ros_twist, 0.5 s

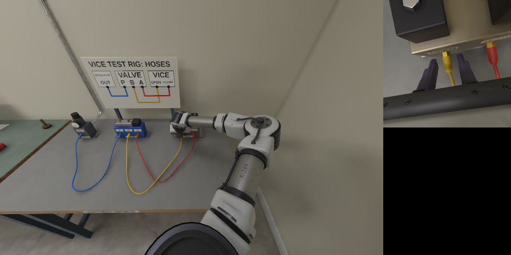R 855 65 60, 49 1 -87, 1 -100 -1, 36. Base. Head 0 40. Camera 255 0 623, 76 0 -64, 0 -100 0

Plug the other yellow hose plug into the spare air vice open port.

twist: {linear: {x: -0.104, y: -0.001, z: 0.195}, angular: {x: -0.02, y: 0.00, z: 0.00}}
gripper: {position: 0.036}
cmd_vel: {linear: {x: 0.000, y: 0.000}, angular: {z: 0.000}}
head: {pan: 0.00, tilt: 0.00}
